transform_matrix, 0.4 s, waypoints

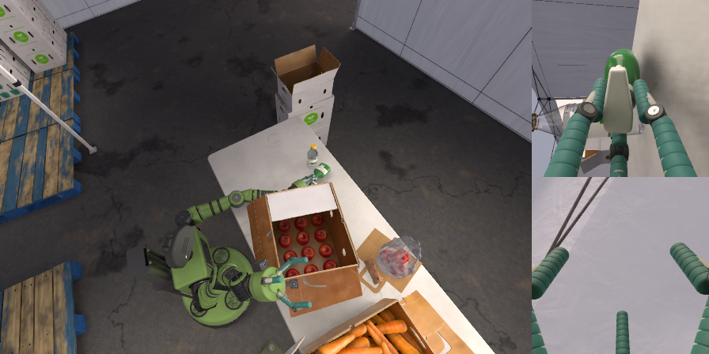R 461 -396 814, 64 -30 71, 66 69 -30, 102. L 859 203 58, 97 22 -12, 2 -54 -84, 30. Camera 410 -477 1455, 11 50 -86, 92 -37 -10
right matrix: 0.399 0.657 0.639 0.461 -0.656 0.692 -0.302 -0.396 -0.640 -0.299 0.708 0.814; gripper: 0.102
left matrix: 0.256 0.017 0.967 0.859 -0.814 -0.535 0.225 0.203 0.521 -0.845 -0.123 0.058; gripper: 0.030

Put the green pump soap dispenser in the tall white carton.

right matrix: 0.400 0.658 0.638 0.460 -0.656 0.692 -0.301 -0.396 -0.640 -0.299 0.708 0.814
left matrix: 0.268 0.033 0.963 0.859 -0.813 -0.529 0.244 0.207 0.518 -0.848 -0.115 0.051; gripper: 0.000
